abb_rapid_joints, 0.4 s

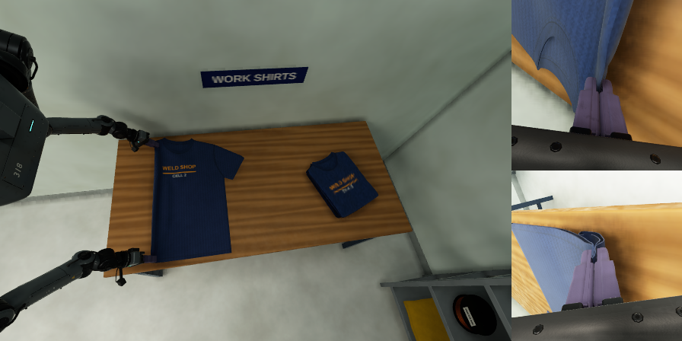R joints -23 28 -48 79 32 -15 -53, 227 -233 52, 63 0 -78, -78 0 -63, 4. L joints -28 -3 34 74 -30 -8 78, 225 391 52, 63 0 -78, -78 0 -63, 4. Torso joints 741. Base. Camera 586 -414 1271, 14 43 -89, 99 -15 8
T_ROB_R: MoveAbsJ [-23.3,28.0,-48.1,78.9,32.0,-14.7,-52.7], vmax, fine, tool0;
T_ROB_R: g_MoveTo 4.3;
T_ROB_L: MoveAbsJ [-28.5,-2.9,34.2,73.6,-30.4,-8.4,77.6], vmax, fine, tool0;
T_ROB_L: g_MoveTo 4.4;
Set_torso [741.2];
Set_base [0.0,0.0,0.0];

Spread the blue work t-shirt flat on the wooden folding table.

T_ROB_R: MoveAbsJ [-24.2,23.8,-49.3,69.9,38.2,-3.6,-51.9], vmax, fine, tool0;
T_ROB_R: g_MoveTo 0.8;
T_ROB_L: MoveAbsJ [-28.5,-1.2,34.9,65.1,-32.8,4.0,74.7], vmax, fine, tool0;
T_ROB_L: g_MoveTo 0.0;
